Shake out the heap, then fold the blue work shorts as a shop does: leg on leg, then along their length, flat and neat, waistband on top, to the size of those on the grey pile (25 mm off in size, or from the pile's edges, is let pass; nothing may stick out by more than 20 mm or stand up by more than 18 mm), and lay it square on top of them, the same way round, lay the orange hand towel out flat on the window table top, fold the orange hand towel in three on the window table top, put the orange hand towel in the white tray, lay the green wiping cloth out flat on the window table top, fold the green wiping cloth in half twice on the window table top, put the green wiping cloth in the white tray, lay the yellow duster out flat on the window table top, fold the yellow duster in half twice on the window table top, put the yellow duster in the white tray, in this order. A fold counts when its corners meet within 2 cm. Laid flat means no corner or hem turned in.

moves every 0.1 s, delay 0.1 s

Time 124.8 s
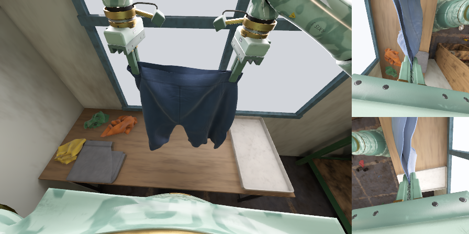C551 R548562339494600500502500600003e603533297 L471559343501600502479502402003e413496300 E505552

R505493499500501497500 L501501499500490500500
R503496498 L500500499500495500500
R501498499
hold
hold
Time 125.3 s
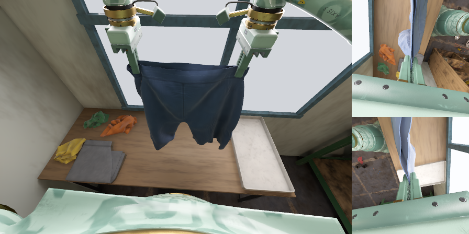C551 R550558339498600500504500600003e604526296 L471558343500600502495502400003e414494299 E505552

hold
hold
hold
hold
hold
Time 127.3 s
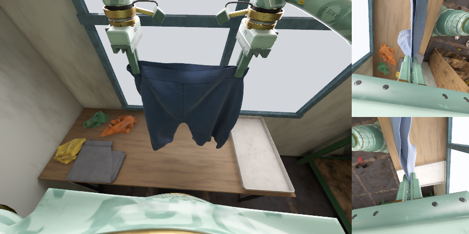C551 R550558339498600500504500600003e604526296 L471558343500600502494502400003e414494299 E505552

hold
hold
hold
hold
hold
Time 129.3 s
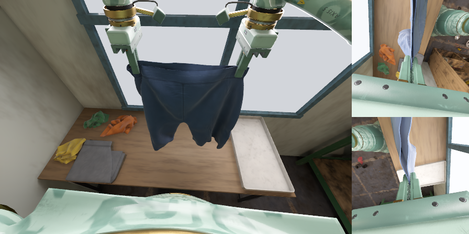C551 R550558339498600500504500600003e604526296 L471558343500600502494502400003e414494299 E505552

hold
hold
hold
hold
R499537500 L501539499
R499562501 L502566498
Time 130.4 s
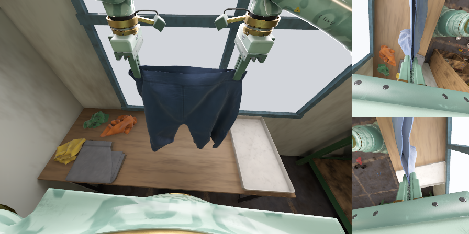C551 R550563339498600501504499600003e604529297 L471565343501600502494502400003e413499302 E505552

R503462506 L503463503
R503490501 L502490499
R501542494e503535498 L501539494
R500516497 L500510496e501503502
R499460502 L501453501
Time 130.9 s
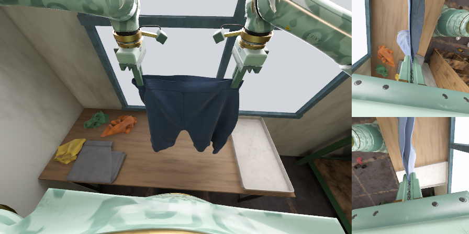C551 R551571339499600500504500600003e605536297 L472573343500600502494502400003e413502304 E505552

R498453501 L501449500
R498481496 L500480495
hold
hold
R501501502
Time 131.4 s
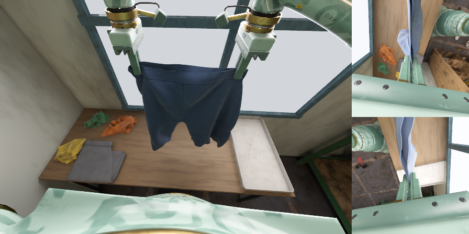C551 R550559339498600500504500600003e604527297 L472559343501600502494502400003e414495301 E505552

hold
hold
hold
hold
hold
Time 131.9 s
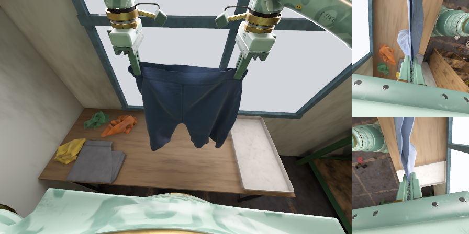C551 R550560339498600500504500600003e604527296 L472559343500600502494502400003e414496300 E505552

L500500501
hold
hold
hold
hold
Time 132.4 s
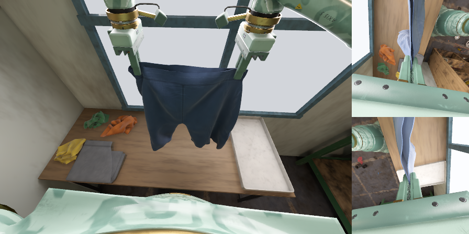C551 R550560339498600500504500600003e604527296 L472559343500600502494502400003e414496300 E505552

hold
hold
hold
hold
hold
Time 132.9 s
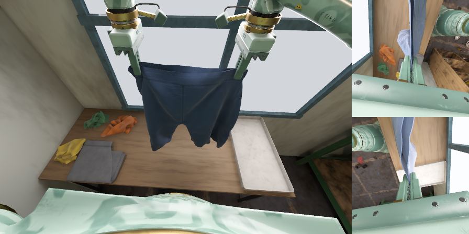C551 R550560339498600500504500600003e604527296 L472559343500600502494502400003e414496300 E505552

hold
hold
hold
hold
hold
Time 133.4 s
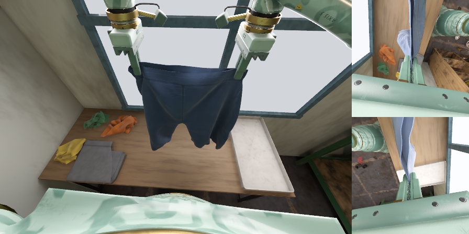C551 R550560339498600500504500600003e604527296 L472559343500600502494502400003e414496300 E505552

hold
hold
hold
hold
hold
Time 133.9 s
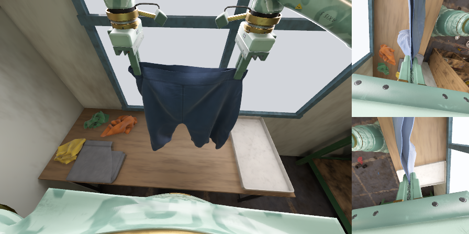C551 R550560339498600500504500600003e604527296 L472559343500600502494502400003e414496300 E505552

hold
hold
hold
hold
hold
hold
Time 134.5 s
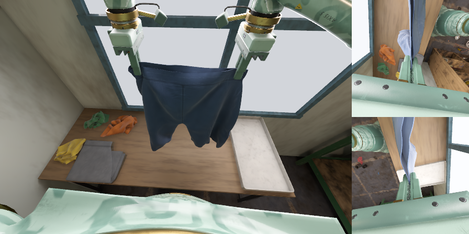C551 R550560339498600500504500600003e604527296 L472559343500600502494502400003e414496300 E505552

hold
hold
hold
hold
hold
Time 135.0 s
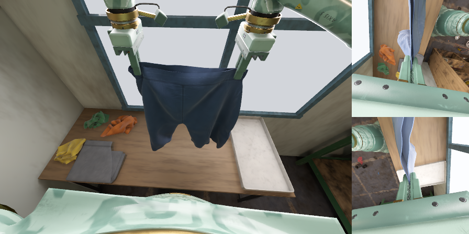C551 R550560339498600500504500600003e604527296 L472559343500600502494502400003e414496300 E505552

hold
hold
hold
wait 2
R500499500 L499500500
R500500506502501500500 L499501505502499500500
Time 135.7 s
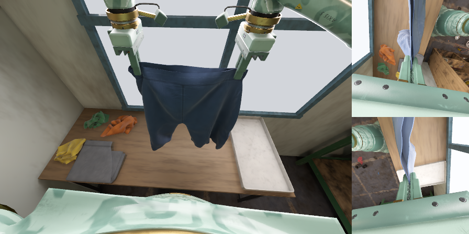C551 R550560339498600500504500600003e604527296 L472559343500600502494502400003e414496300 E505552

R501502513505500500500 L499503513506499499500
R502505524510500499500e496518504 L499506524510500499500
R503508533514500499500 L499509534514500499500
R504509539517500499500 L502511541517500499500
R505509542519500499500 L504511545518500499500e505511508
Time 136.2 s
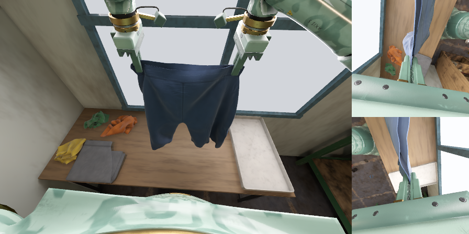C551 R551562349499599513504488599003e602533298 L471562353501599514495514401003e414499302 E505552

R505510544519500499500 L504510546518500499500
R505510545519500499500 L503510544519500498500
R505509545519500499500 L503510543519500498500
R504508544519501499500 L502509543519500499500
R503509544520500499500 L503509543519500499500
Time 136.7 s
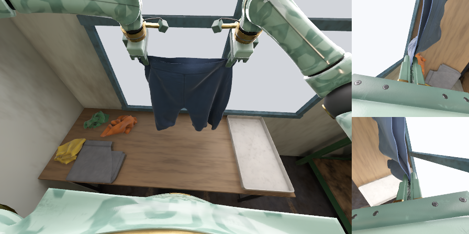C551 R554568372500590543503457590003e596548300 L473569377503590544496544411003e417506307 E505552

R502509543520500499500 L503510543519500498500e509516509
R502509543520500499500 L502510543519501498500
R503508542519500499500 L501509543519501499500
R503508542519500499500 L500508542519500499500
R503508541519500499500 L501508541519500499500
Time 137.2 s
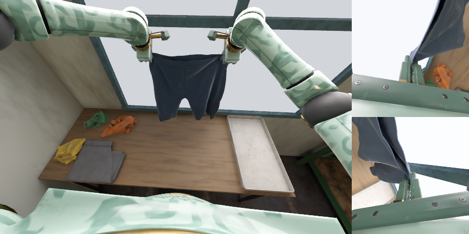C551 R555573396502572569503431572003e590556300 L473574400504571571496571429003e422516312 E505552

R502511536517499499500 L503511536517500499500
R500516530514499499500 L503516530514500499500
R499525521510500499500 L503525520509500499500
R499532512506500500500e491507500 L501533512505500499500e515527504
R500536505e490513498 L501537504
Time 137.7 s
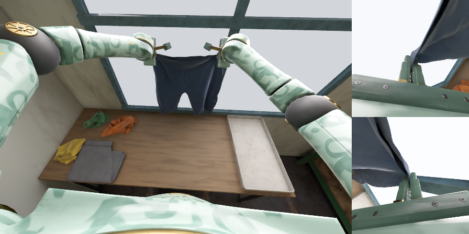C551 R556582414503552585502415552003e583560301 L474583418505551586498586449003e430531316 E505552

R501538500 L502538499
R500540493500500500500 L501539493500500500500
R499539486499500500500 L499539487499500500500
R499538479497500500500 L497539480498500500500
R498537474496500500500 L496538474497500500500
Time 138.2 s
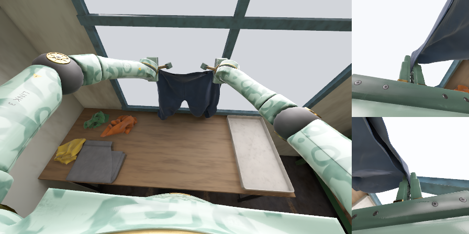C551 R556603413503551586502414551003e580569299 L475604417505550586498586450003e434544317 E505552

R498537471496500500500 L496537471496500500500e489514496
R496537471497500501500 L497537470496500500500
R496536470496500501500 L499536469496500501500
R496536468496500500500 L499535467496500501500
R497533467495500500500 L498533466495500500500
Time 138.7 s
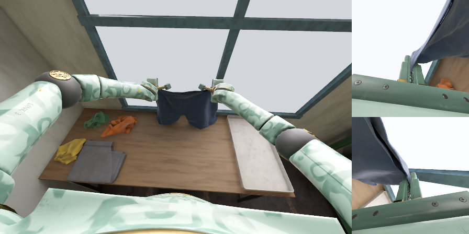C551 R554624398502557582503418557003e585581290 L473625403504556583497583444003e428554314 E505552

R497531466495500500500 L496532465495500500500e490512495
R498531465495500500500 L497531465495500500500
R499532464495500500500e512514481 L498531465495500500500
R498531465495500501500 L499531464495500500500
R497530465495500501500 L500532461494500501500
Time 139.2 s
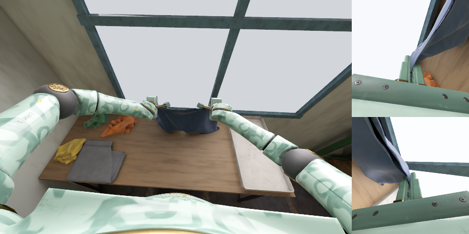C551 R553641380502564577502423564003e590590280 L472642384504563578497578437003e423561311 E505552

R498529463495500500500 L499530461494500501500e497514493
R499529461495500500500 L499529462495500500500
R499530461495500500500 L499529463495500500500
R499531463494500500500 L500530463495500500500
R499531465494500500500 L500529464495500500500e502516492
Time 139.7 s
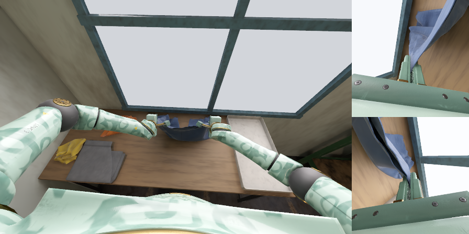C551 R553657360502571570503430571003e594597268 L472659364504570571497571430003e420570306 E505552

R500531467495500500500 L500529464495500500500
R501531466495500501500 L499530464495500501500
R502532464495500501500 L497531463495500501500
R500532463495500500500 L497530463494500500500
R497532463494500500500 L497529464494500500500e503516490
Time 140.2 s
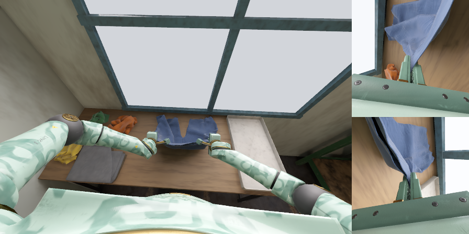C551 R553674342501578563504437577003e595601258 L472675345503576564496564424003e421580300 E505552

R495530463494500500500 L497528465495500500500
R495527463495500500500 L497527466495500500500
R496525463495500500500 L498526465495500500500
R497524463495500501500 L498525465494500501500e506514489
R498524464495500501500 L497525466494501501500
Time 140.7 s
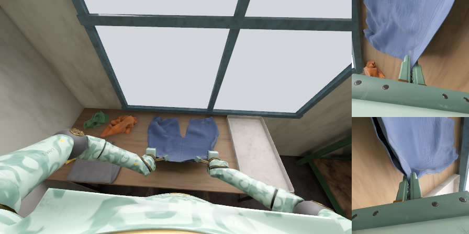C551 R551690322501583555503445583003e593606249 L470690326503582557496557418003e423589294 E505552

R499524465494500500500e498503490 L497525468494500500500
R498523467494500500500 L496524467495500500500e500518479
R498523467495500500500 L495524467495500500500
R498522466495500500500 L496523467495500500500
R499520468495500500500 L499521468495500500500
